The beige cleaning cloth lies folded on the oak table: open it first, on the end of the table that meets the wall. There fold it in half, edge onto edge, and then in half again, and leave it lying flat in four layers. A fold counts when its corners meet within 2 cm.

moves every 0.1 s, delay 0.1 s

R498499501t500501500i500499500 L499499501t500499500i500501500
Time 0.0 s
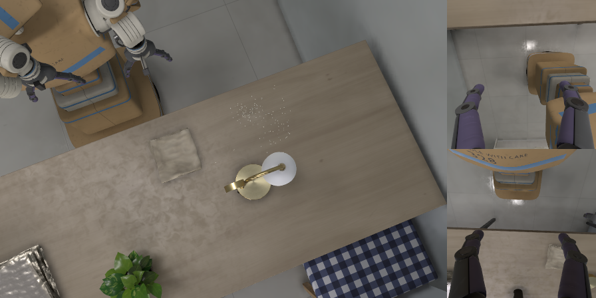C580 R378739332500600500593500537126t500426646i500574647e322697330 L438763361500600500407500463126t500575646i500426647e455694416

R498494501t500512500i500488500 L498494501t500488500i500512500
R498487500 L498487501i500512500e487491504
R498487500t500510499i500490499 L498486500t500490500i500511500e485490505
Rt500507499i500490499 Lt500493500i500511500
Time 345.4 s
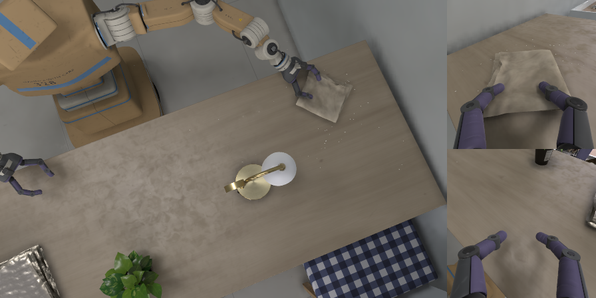C580 R352778267562570464449500414050t500467646i500533646e257741288 L583795356578550463457501410059t500538646i500462647e483762416

hold
L499498500
hold
hold
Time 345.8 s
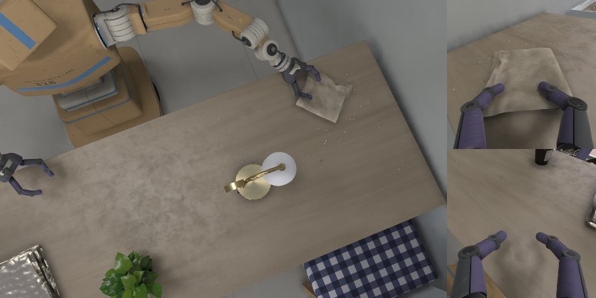C580 R352778267562570464449500414050t500467646i500533646e257741288 L583795355578550463457500410059t500538646i500462647e483762416

hold
hold
hold
hold
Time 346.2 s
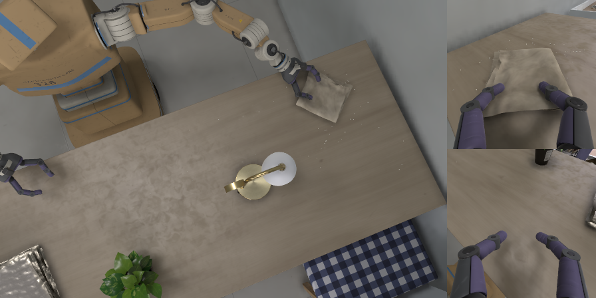C580 R352778267562570464449500414050t500467646i500533646e257741288 L583795355578550463457500410059t500538646i500462647e483762416

hold
hold
hold
hold
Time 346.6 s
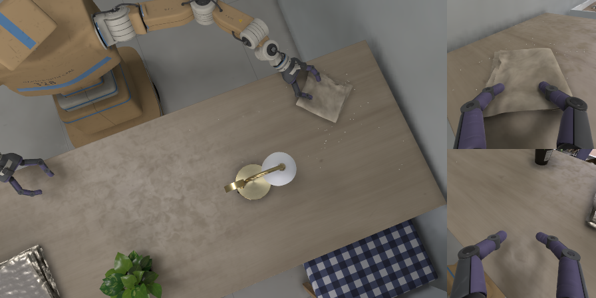C580 R352778267562570464449500414050t500467646i500533646e257741288 L583795355578550463457500410059t500538646i500462647e483762416

L498499501
L498500501
L498501501
L498502500500499500500
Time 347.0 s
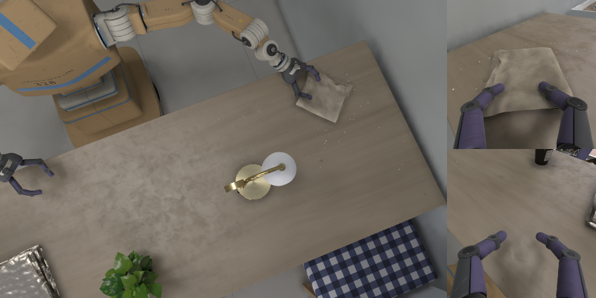C580 R352778267562570464449500414050t500467646i500533646e257741288 L582796356578550463457500410059t500538646i500462647e483762416

L495502498500493499500t500501500
L492501496500485497500
L490501494499481497500
L491502493499480497500
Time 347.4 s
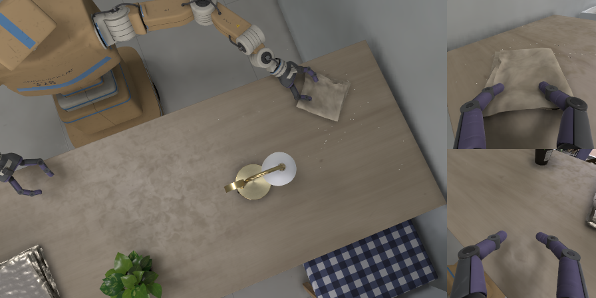C580 R352778267562570464449500414050t500467646i500533646e257741288 L580796354585547476473500404059t500538646i500462647e484762414

L492501493500480497500
L492501493500480496500
L493501493500480496500
L494501492501479497500
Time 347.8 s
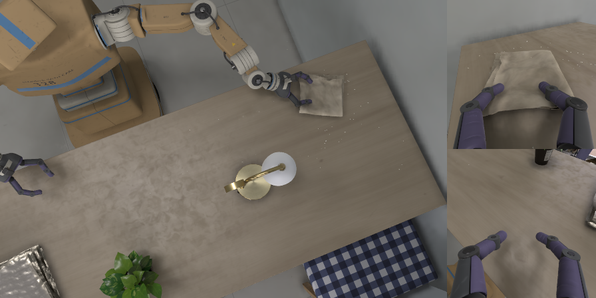C580 R352778267562570464449500414050t500467646i500533646e257740288 L578796352591542500500500400059t500538646i500462647e484758399

L494501491501479497500t500502501
L494501491501479497500
L496499488501480496500
L496498488501481496500
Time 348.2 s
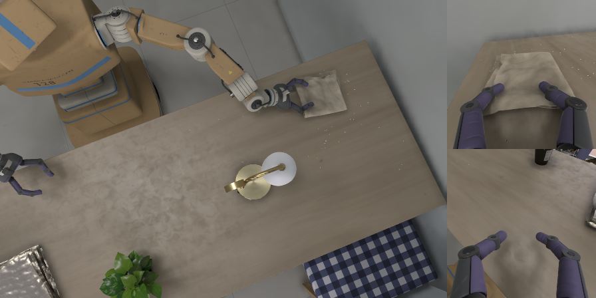C580 R352778267562570464449500414050t500467646i500533646e257740288 L577796348589537526528500404060t500539647i500462647e477761370

L494502498501486498500
L493507511t500499500
hold
Lt500498499i500499500
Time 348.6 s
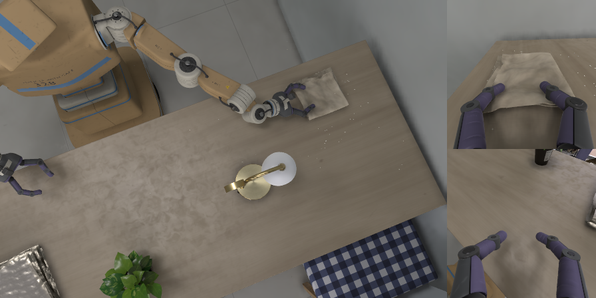C580 R352778267562570464449500414050t500467646i500533646e257740288 L576796347586536537540500408060t500540647i500463647e471766360

hold
L497501502i500498500
hold
Lt500499500
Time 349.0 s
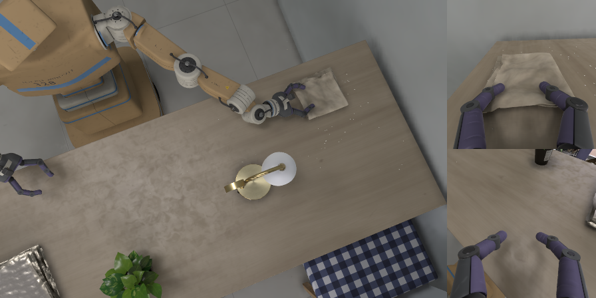C580 R352778267562570464449500414050t500467646i500533646e257740288 L576796347586535537540500408060t500539646i500463647e471766360

hold
Li500498500
Lt500499500
hold
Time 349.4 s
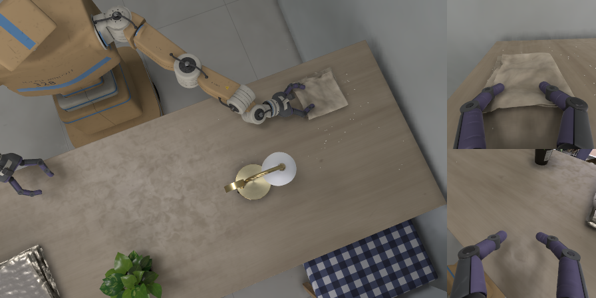C580 R352778267562570464449500414050t500467646i500533646e257740288 L576796347586535537540500408060t500539646i500462646e471766360

hold
hold
hold
hold
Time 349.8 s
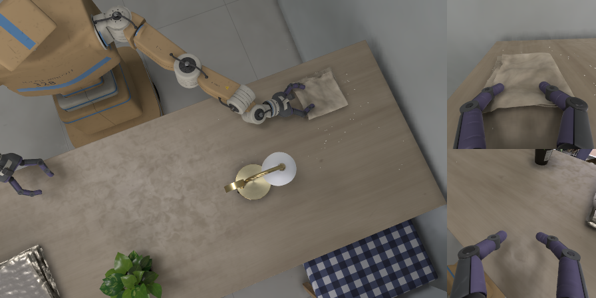C580 R352778267562570464449500414050t500467646i500533646e257740288 L576796347586535537540500408060t500539646i500462646e471766360

hold
hold
hold
hold
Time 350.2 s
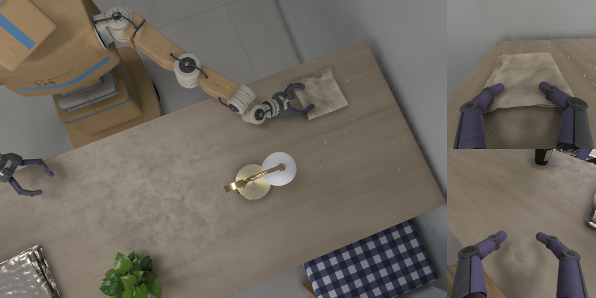C580 R352778267562570464449500414050t500467646i500533646e257740288 L576796347586535537540500408060t500539646i500462646e471766360

Lt500499501
hold
hold
Lt500499500
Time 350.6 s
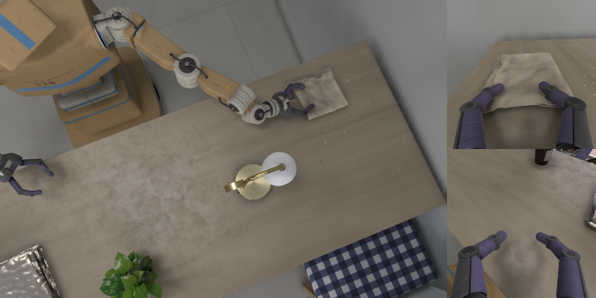C580 R352778267562570464449500414050t500467646i500533646e257740288 L576796347586535537540500408060t500538647i500462646e471766360

L498501503
hold
hold
hold
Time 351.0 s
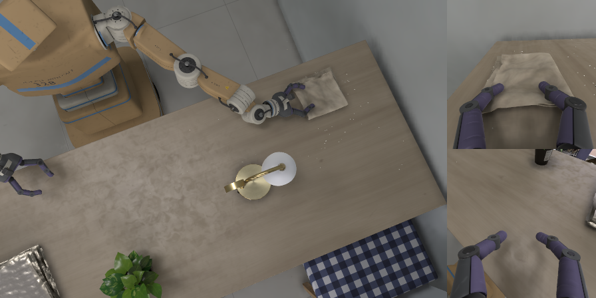C580 R352778267562570464449500414050t500467646i500533646e257740288 L576796347586535537540500408060t500538647i500462646e471766360

Li500500501
hold
Lt500500499
hold
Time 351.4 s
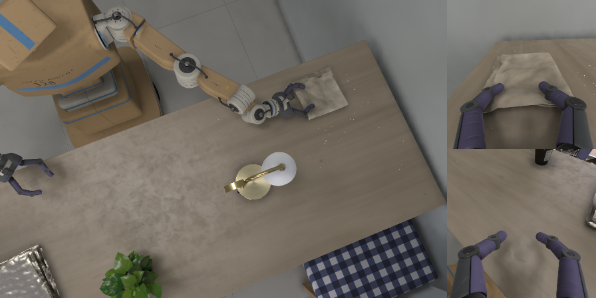C580 R352778267562570464449500414050t500467646i500533646e257740288 L576796347586535537540500408060t500538646i500462647e471766360

hold
hold
Li500499500
hold
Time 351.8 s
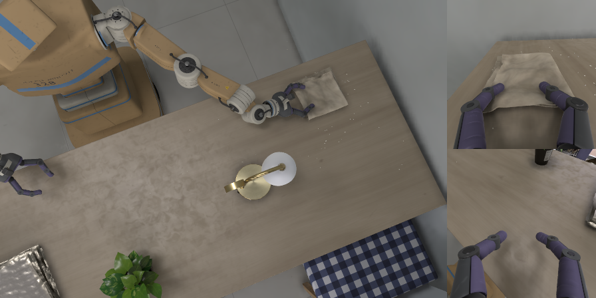C580 R352778267562570464449500414050t500467646i500533646e257740288 L576796347586535538540500408060t500539646i500462647e471766360

hold
hold
hold
Lt500499501
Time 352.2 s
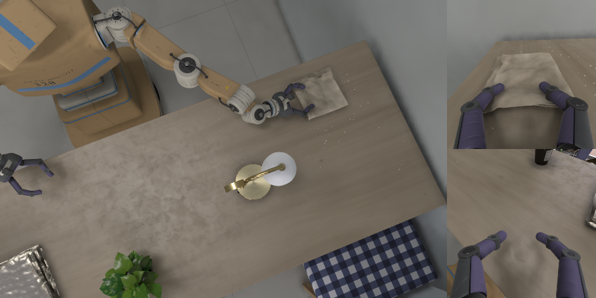C580 R352778267562570464449500414050t500467646i500533646e257740288 L576796347586535538540500408060t500539646i500462647e471766360

hold
Li500499499
hold
hold
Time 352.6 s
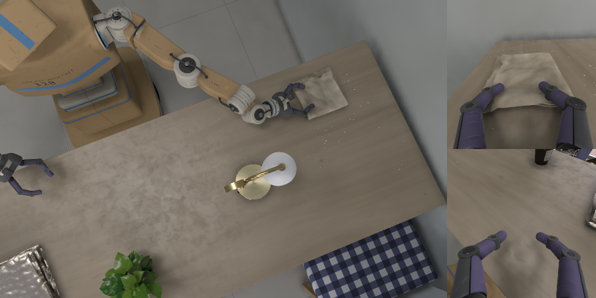C580 R352778267562570464449500414050t500467646i500533646e257740288 L576796347586535537540500408060t500538646i500462646e471766360

hold
hold
hold
Li500500501
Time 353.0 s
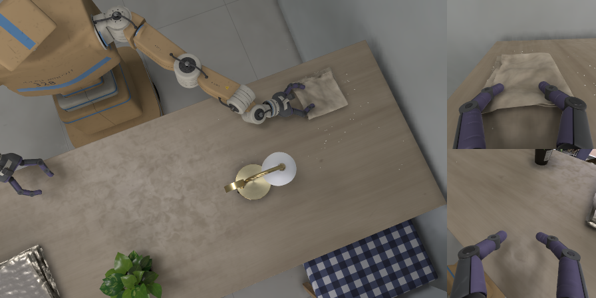C580 R352778267562570464449500414050t500467646i500533646e257740288 L576796347586535537540500408060t500538646i500462646e471766360

Lt500500499
hold
hold
hold
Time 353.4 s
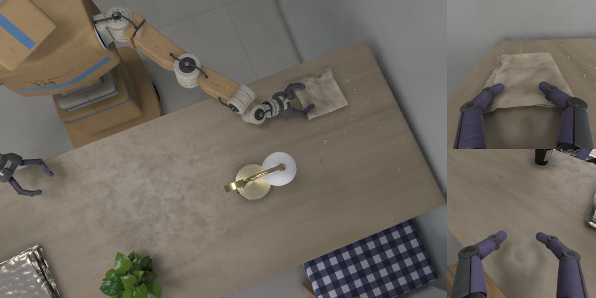C580 R352778267562570464449500414050t500467646i500533646e257740288 L576796347586536537540500408060t500538646i500462647e471766360

hold
hold
hold
hold
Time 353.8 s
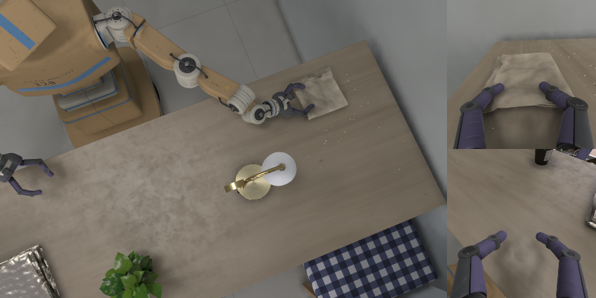C580 R352778267562570464449500414050t500467646i500533646e257740288 L576796347586536538540500408060t500539646i500462647e471766360

hold
Lt500500501
hold
hold
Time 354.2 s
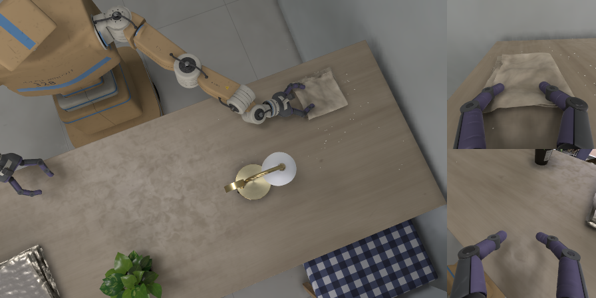C580 R352778267562570464449500414050t500467646i500533646e257740288 L576796347586535538540500408060t500539646i500462647e471766360

hold
Li500499500
hold
hold
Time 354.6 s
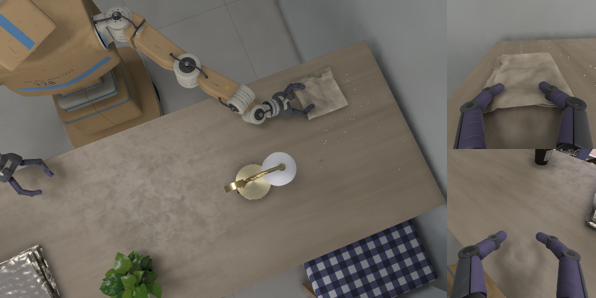C580 R352778267562570464449500414050t500467646i500533646e257740288 L576796347586535537540500408060t500538646i500462647e471766360

hold
hold
hold
hold
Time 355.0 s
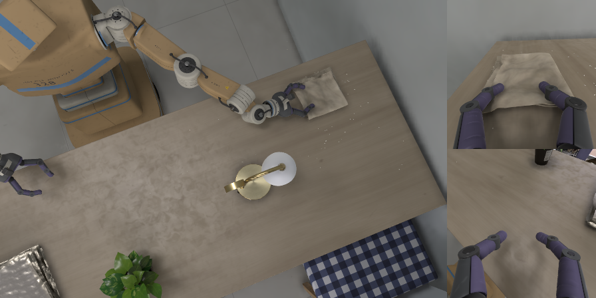C580 R352778267562570464449500414050t500467646i500533646e257740288 L576796347586536537540500408060t500538646i500462647e471766360

hold
hold
Lt500500499
hold
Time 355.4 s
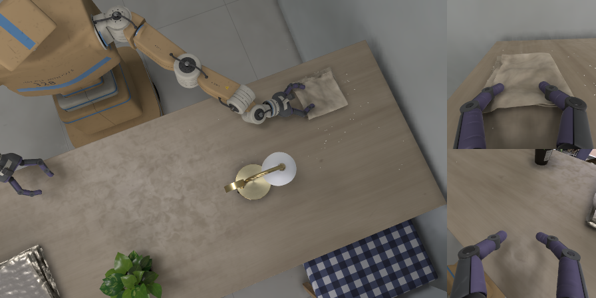C580 R352778267562570464449500414050t500467646i500533646e257740288 L576796347586536537540500408060t500538646i500462647e471766360

hold
hold
hold
hold
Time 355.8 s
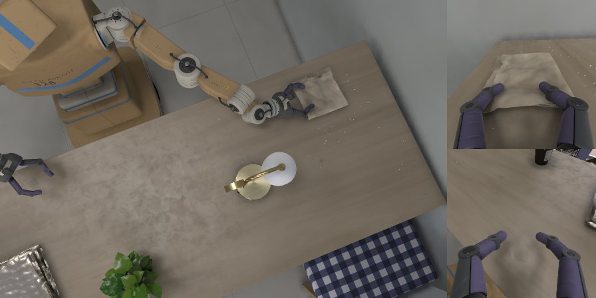C580 R352778267562570464449500414050t500467646i500533646e257740288 L576796347586536538540500408060t500539645i500462647e471766360

Lt500500501
hold
hold
hold
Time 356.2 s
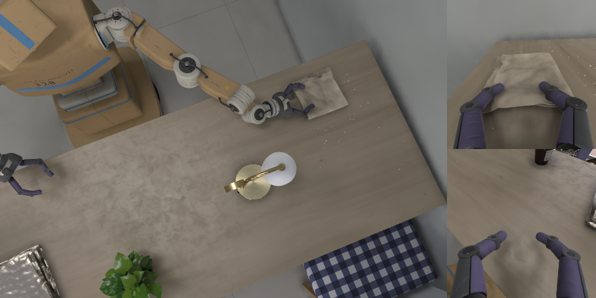C580 R352778267562570464449500414050t500467646i500533646e257740288 L576796347586535538540500408060t500539646i500462647e471766360

hold
hold
hold
hold
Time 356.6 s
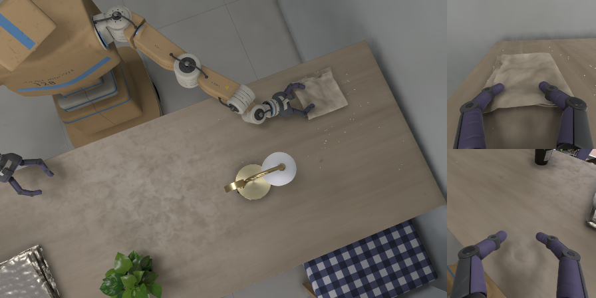C580 R352778267562570464449500414050t500467646i500533646e257740288 L576796347586536537540500408060t500538646i500462647e471766360

hold
hold
hold
hold
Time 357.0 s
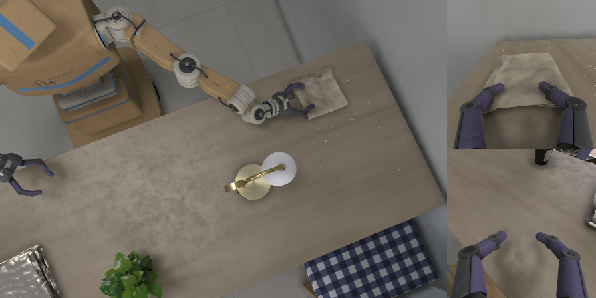C580 R352778267562570464449500414050t500467646i500533646e257740288 L576796347586536537540500408060t500538646i500462647e471766360

hold
hold
hold
Lt500501500
